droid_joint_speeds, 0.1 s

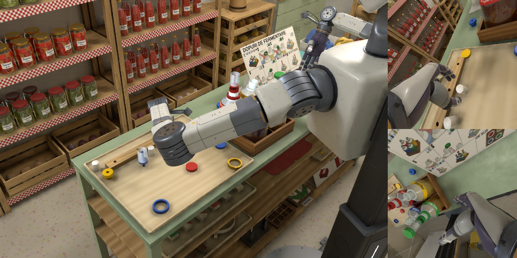R joints 72 41 -66 61 -73 98 -115, 576 -223 269, -58 75 -33, 37 -13 -92, 96, tips 15 -12 123, 21 106 124, 4 106 125, -13 107 122, -28 104 102. L joints 26 65 -41 85 80 -40 -20, 547 424 75, 1 0 -100, -91 42 -1, 52, tips 15 -13 124, 24 -81 126, 7 -80 125, -10 -40 66, -22 -39 59. Torso joints 767. Base. Camera -549 753 963, 74 -30 -61, -37 -93 0

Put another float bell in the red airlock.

[0.00, 0.00, 0.00, 0.00, 0.00, 0.00, 0.00, 0.00, 0.000, 0.000, 0.000, 0.000, 0.000, 0.000, 0.000, 0.000, 0.000, 0.000, 0.000, 0.000, 0.000, 0.000, 0.000, -0.03, -0.05, -0.01, -0.05, -0.02, 0.05, -0.03, 0.45, 0.000, 0.000, 0.000, 0.000, 0.000, 0.000, 0.000, 0.000, 0.000, 0.000, 0.000, 0.000, 0.000, 0.000, 0.000, 0.000, 0.000, 0.000, 0.00]
